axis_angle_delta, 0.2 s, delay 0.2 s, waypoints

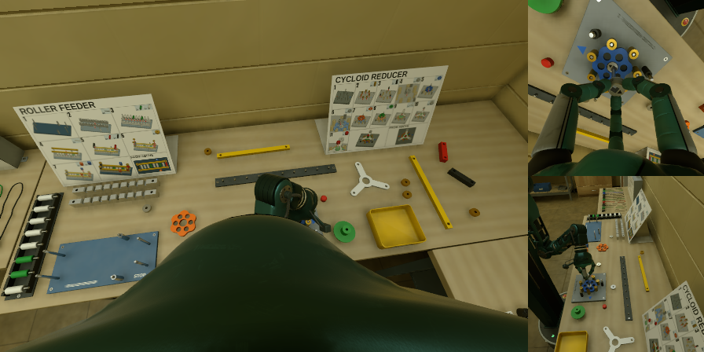R 312 -113 113, 0 0 -100, -14 99 0, 20, tips 0 -17 152, 17 10 152, -16 9 152. Base. Camera 96 -5 792, 48 -4 -88, -8 -100 0

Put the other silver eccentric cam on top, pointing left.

position: 0.1 -0.3 -1.5; rotation: 0.25 -0.73 -0.64 0.8; gripper: 0.6; thumb: 0.0 1.4 -0.7; index: -2.1 -1.2 -1.2; middle: 2.3 -0.9 -1.3
base: -0.1 0.0 0.0
